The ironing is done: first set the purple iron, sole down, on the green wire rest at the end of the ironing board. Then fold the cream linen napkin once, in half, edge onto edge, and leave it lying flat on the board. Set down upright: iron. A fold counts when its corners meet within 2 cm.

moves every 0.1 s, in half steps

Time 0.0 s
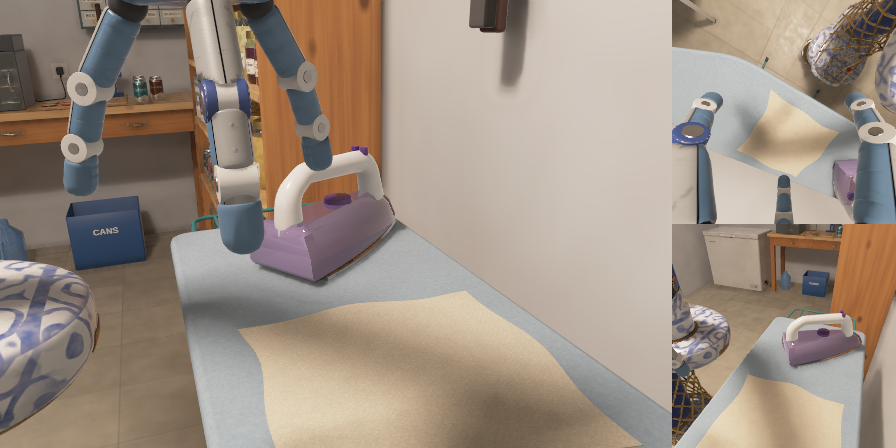C519 R483520328500600500468500595142t500418647i571541647m429541647e412446364

hold
R501500508500504500500t500506500i495497500m505497500
R503502520500512500500t500512500i490494500m510494500
R505504534500520500500t500511500i490494500m510494500
R507504548500530500500t500509499i491495499m509495499
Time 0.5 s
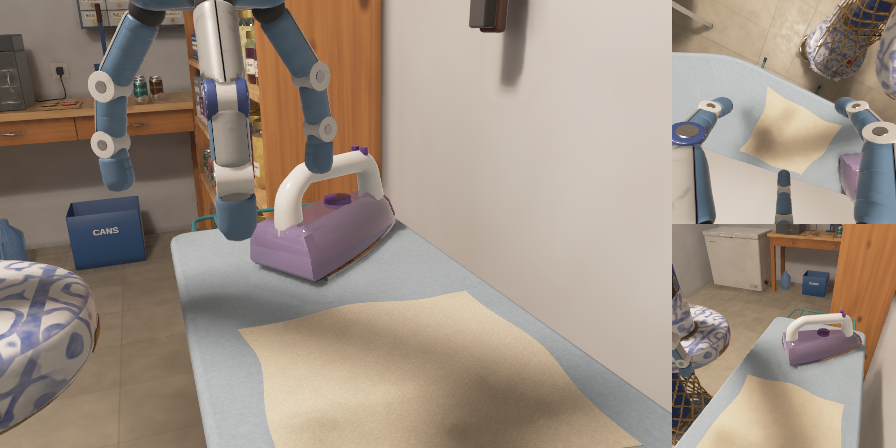C519 R484521332500600499476500597126t500429647i561535647m439535647e412446366

R509506556500536500500t500506500i491495500m509495500
R511506560500538500500t500505500i490495500m510495500
R510506561502538501500t500506500i490494500m510494500
R510506561502538501500t500507500i490494500m510494500
R510506561501538498500t500508500i491495500m509495500
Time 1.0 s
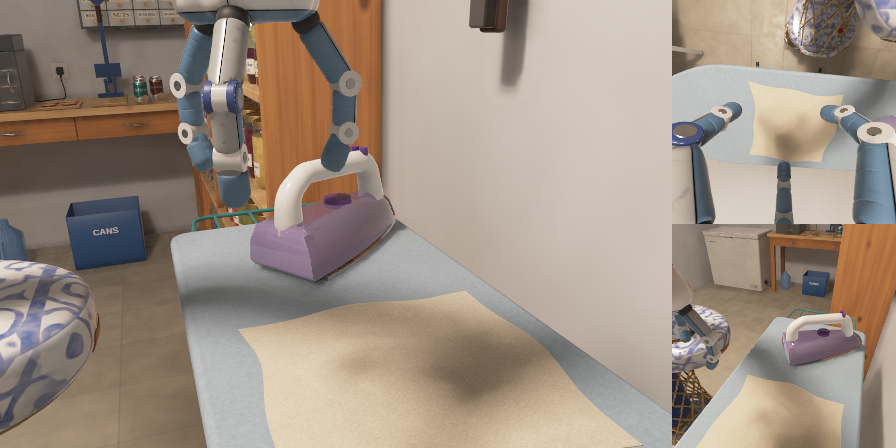C519 R487523349499600499514501599093t500441647i545526647m455526647e411445370

R510506561501538498500t500508500i496498500m504498500
R510506561502538501500t500508500i497498500m503498500
R511508560502538501500t500508500
R511508563500538500500t500503500i490494499m510494499
R510506561500538500500t500501500i499499500m501499500
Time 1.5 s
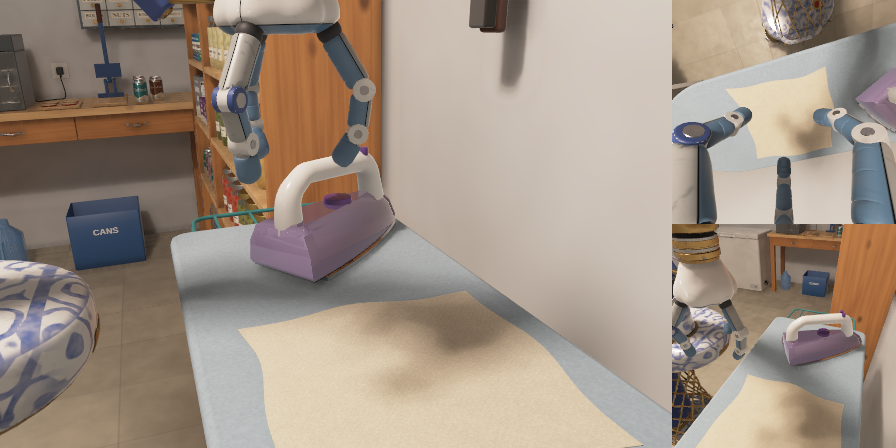C519 R489524366499600499547501588074t500451647i537522646m463522646e411445373

R510506561503538500500t500505499i496498499m504498499
R510506561503538500500t500502500i504502500m496502500
R510506561500538500500i503502500m497502500
R511506563500538500500
R510506561501538498500
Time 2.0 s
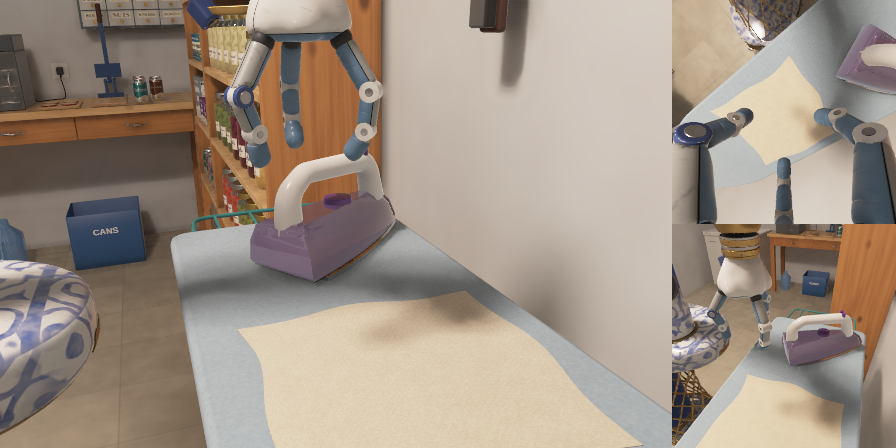C519 R492526382500600499575501566078t500453647i540523646m460523646e414446376

R510506561501538498500
R510506561502538501500
R510508561502538501500
R511508560500538500500
R510506561501538498500
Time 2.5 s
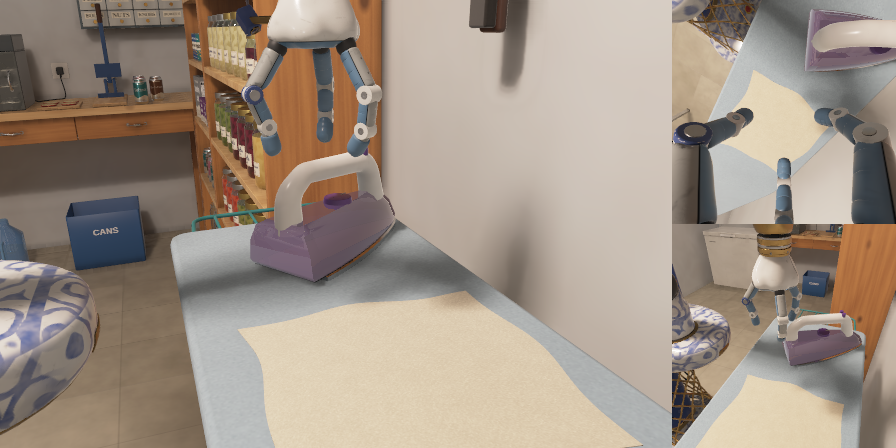C519 R495528398500600499593501536078t500453647i540523646m460523646e419447380

R510506561501538498500
R510506561503540500500
R510508561502540501500
R510508564500538500500
R509508566500538500500
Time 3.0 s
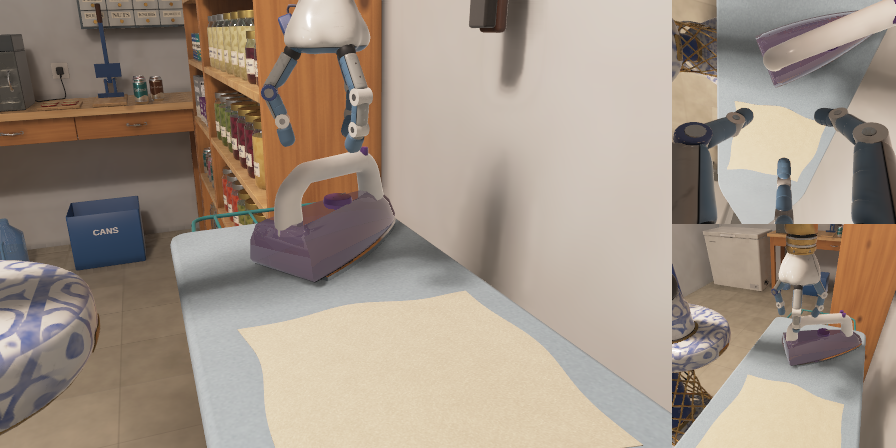C519 R498530415500600499600500500078t500453647i540523646m460523646e425450385

R510506567501538498500
R510508567501538498500
R510508567500538500500e529518524
R510508567502538501500
R510508567503538500500
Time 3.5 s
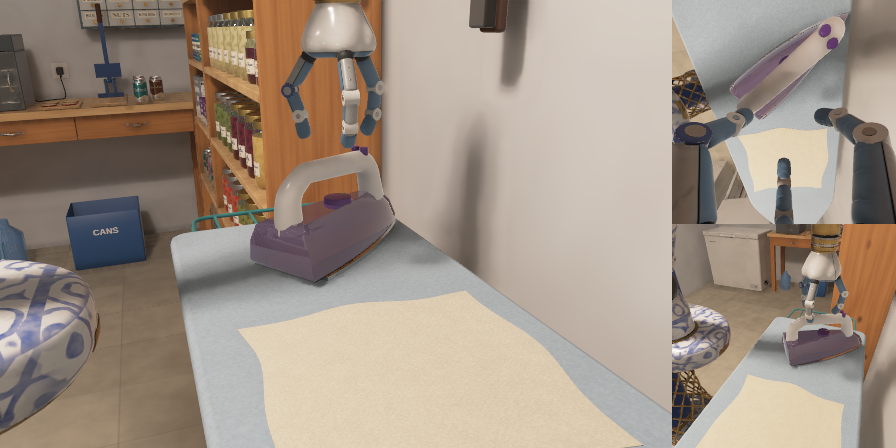C519 R501532433499600500594500465078t500453647i540523646m460523646e432454392

R509508566501538498500
R508506563500536500500
R509506551500528500500
R507504535501520498500
R503502520501512498500
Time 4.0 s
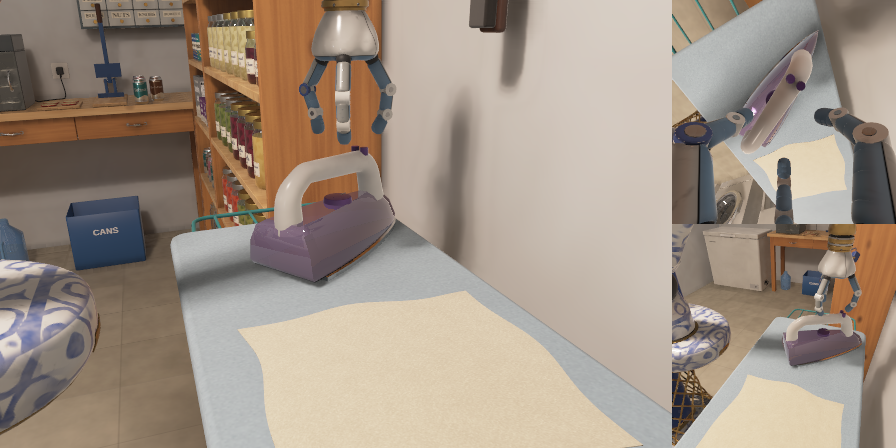C519 R503534446500600500581500442078t500453647i540523646m460523646e437460400

hold
hold
hold
hold
hold
R496516502500504500500
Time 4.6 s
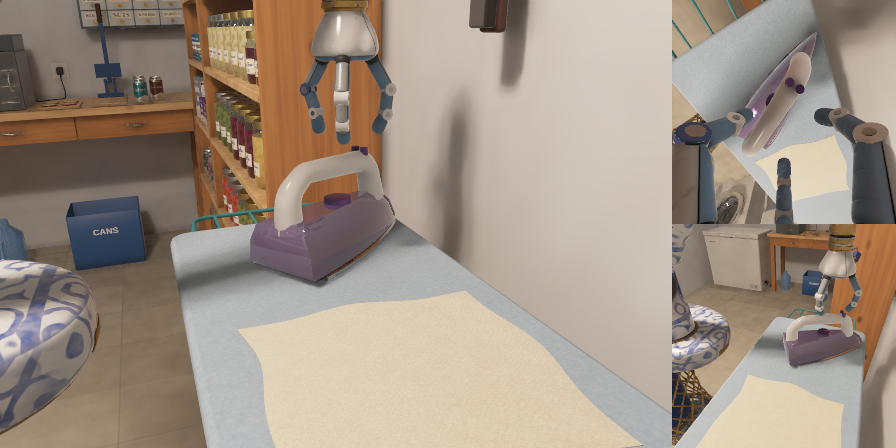C519 R503534447500600500581500441078t500453647i540523646m460523646e438460401

R493534502500506500500t500503500i498499500m502499500
R493546502500506500500t500508500i493496500m507496500
R494548501500506500500t500512500i490494500m510494500
R496546502t500512500i490494500m510494500
R497542500501502498500t500501500i499499500m501499500
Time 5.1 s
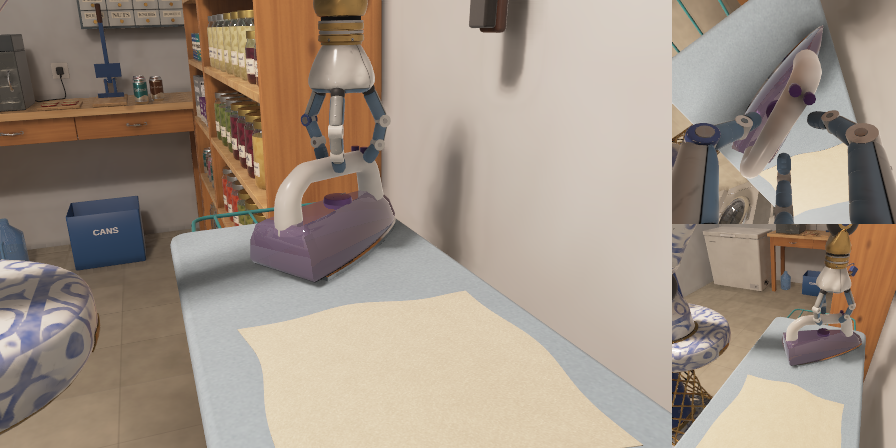C519 R502545448500600500578500437057t500464647i532518647m468518647e439461402

R498536499t500508498i490494498m510494498
R500528500t500503500i498499500m502499500
R500518500t500504500i496498500m504498500
R500506500t500507498i491495497m509495497
Rt500501500i499499500m501499500
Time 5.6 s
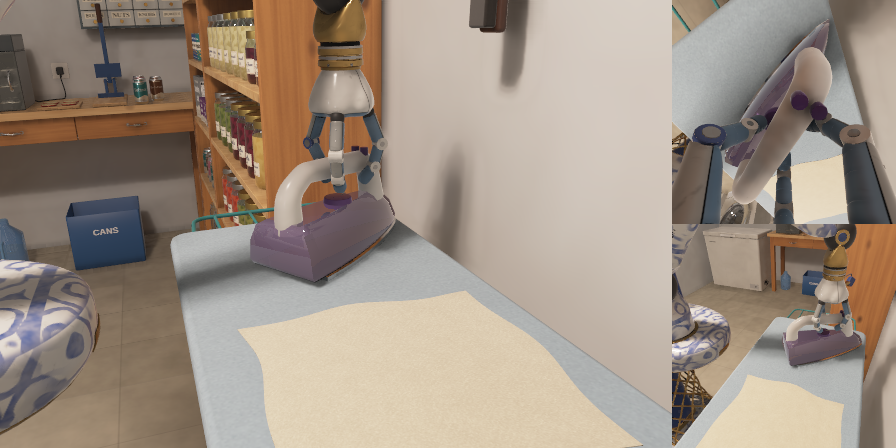C519 R501551448500600500578500437042t500471646i525514646m475514646e440462403

Rt500505499i495497499m505497499
Rt500499501i502501502m498501502
Rt500503501i498499501m502499501
Ri498499501m502499501
Rt500504500i497498500m503498500
Rt500505500i496498500m504498500
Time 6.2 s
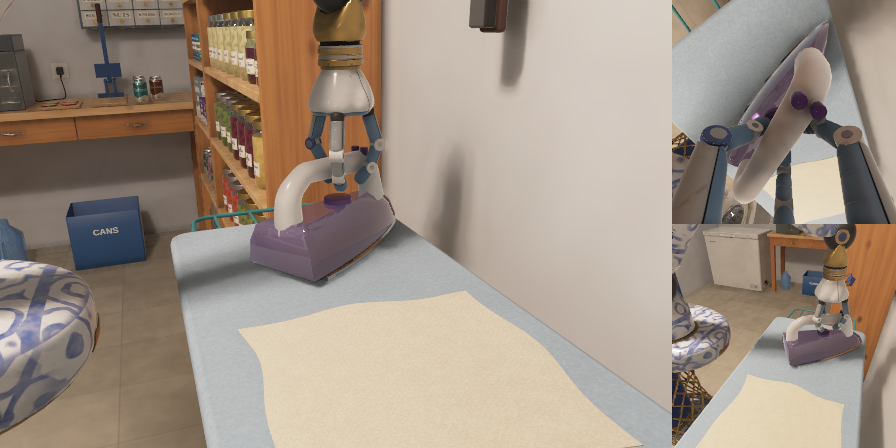C519 R501551448501600500578500437032t500476646i521512646m479512646e440462403

Rt500505500i496498500m504498500
Rt500499500i496498500m504498500
Ri496498500m504498500
Ri496498500m504498500
Ri496498500m504498500
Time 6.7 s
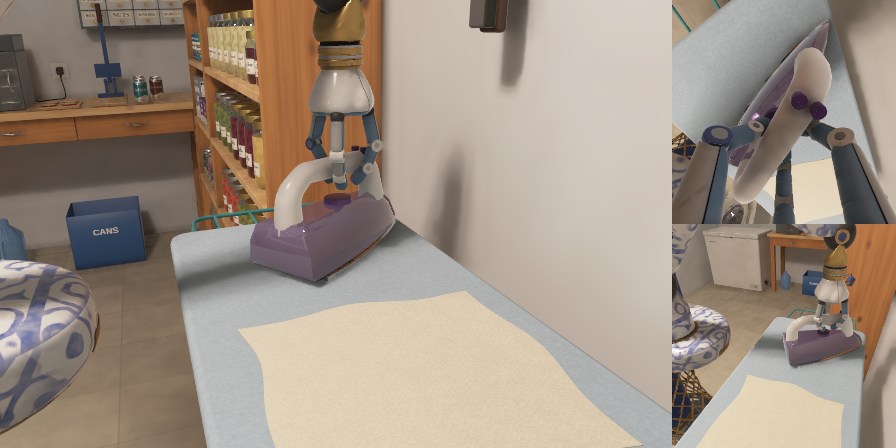C519 R501551448501600500578500437025t500476647i516509646m484509646e440462403

Ri496498500m504498500
Ri496498500m504498500
Ri496497500m504497500
Ri496497500m504497500
Ri496497500m504497500
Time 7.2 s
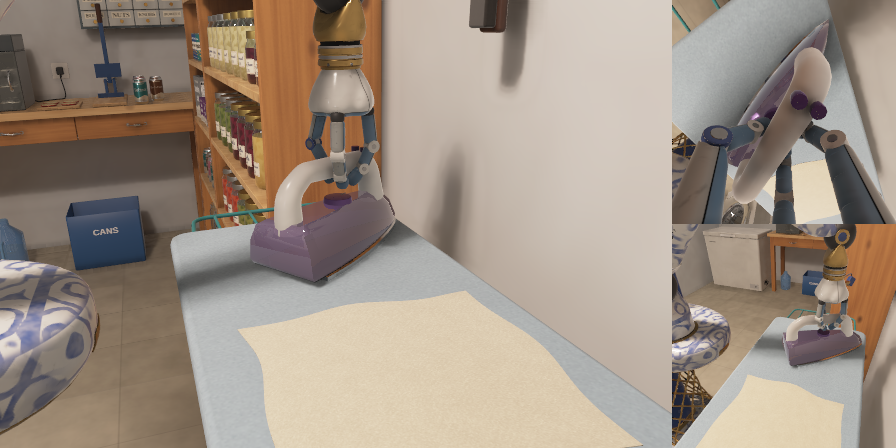C519 R502551448501600500578500437015t500476647i510506647m490506647e440462403

Ri495497500m505497500
Ri495497500m505497500
Rt500505498i493496496m507496496
Rt500515494i482489487m518489487
Rt500523489i473484476m527484476
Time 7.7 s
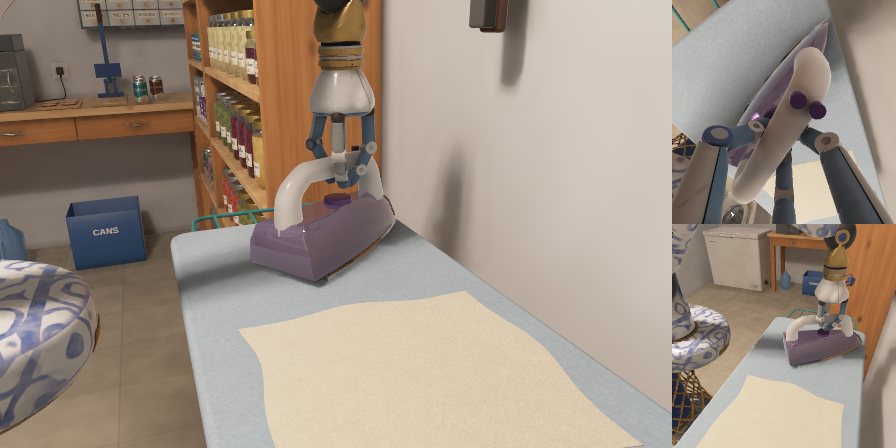C519 R502552448500600500578500437007t500478646i506503646m494503646e440462403

Rt500524487i472484474m528484474
Ri472484475m528484475
hold
Rm527485476
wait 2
R499474502
R495456506502502501500
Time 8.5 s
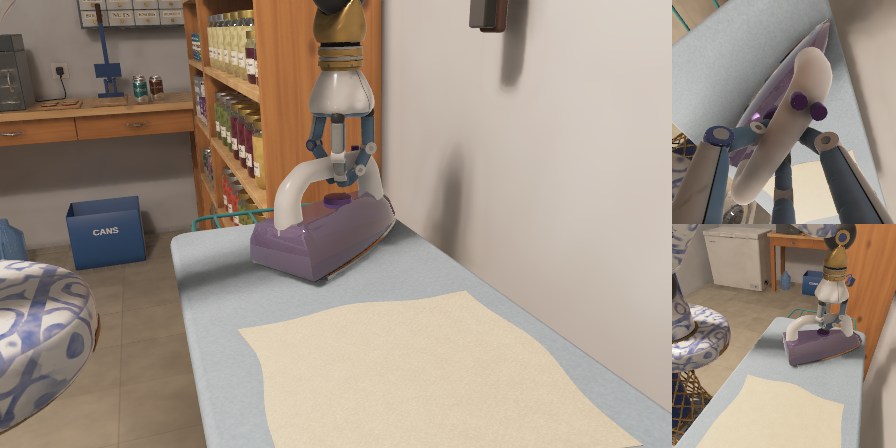C519 R502551448500600500578500437004t500480645i505502645m495502645e439462403

R481452526502508501500
R465456548499516502500
R452470569499522502500
R444484580500526500500
R441496584502528501500
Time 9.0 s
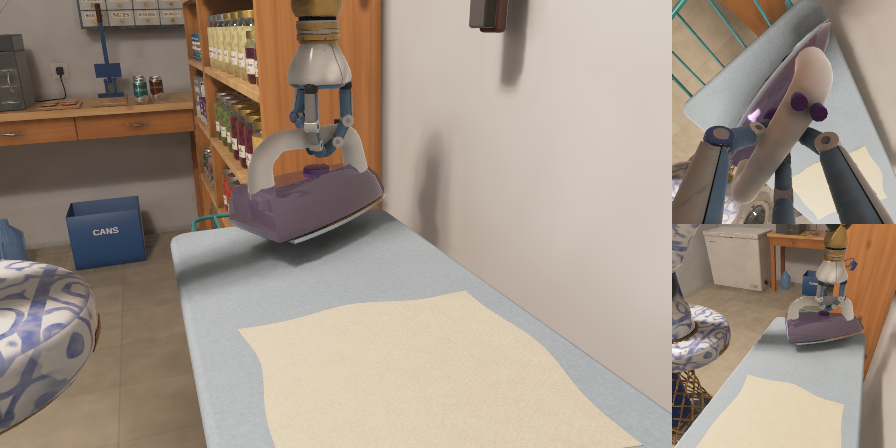C519 R492544462500600500567499426004t500480645i505502645m495502645e434461409

R443496585502528501500
R443496582502526501500
R441496584502526501500e489518542
R443494582502526501500e489520542
R443494582502526501500e487522545
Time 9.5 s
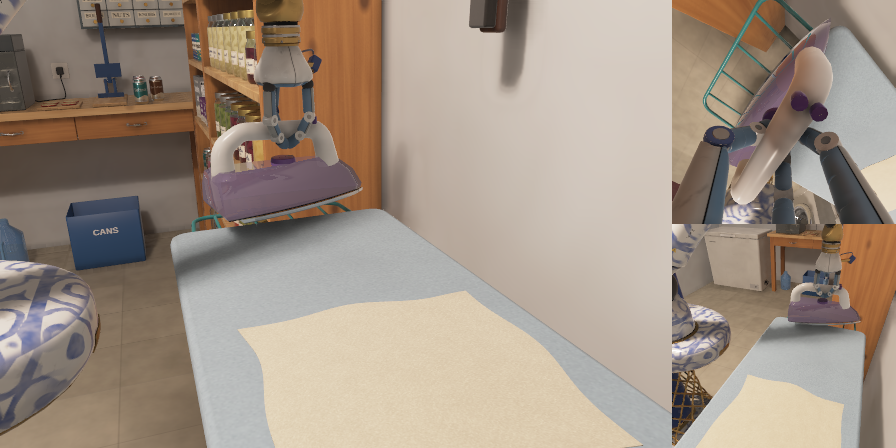C519 R477545484500600500546500411004t500480645i505502645m495502645e431465420

R443496577502526501500
R450500568502522501500
R469510542502514501500
R488518516
R498512499
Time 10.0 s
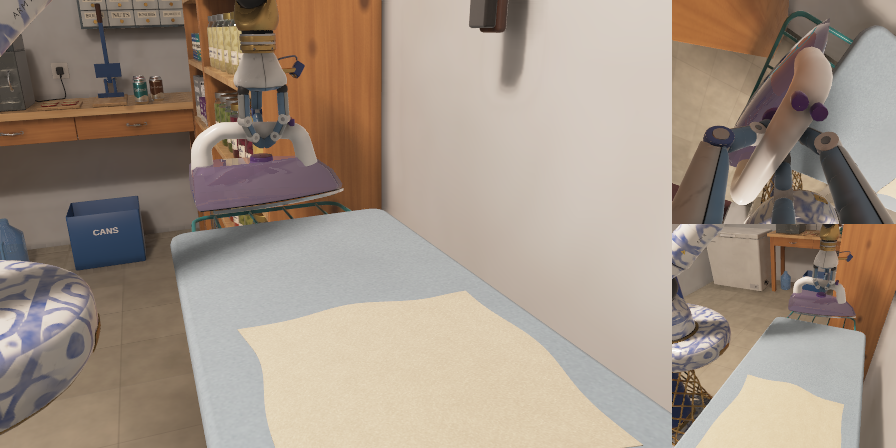C519 R467548499499600500531500405004t500480645i505502645m495502645e428471430

R501500496
hold
hold
hold
hold
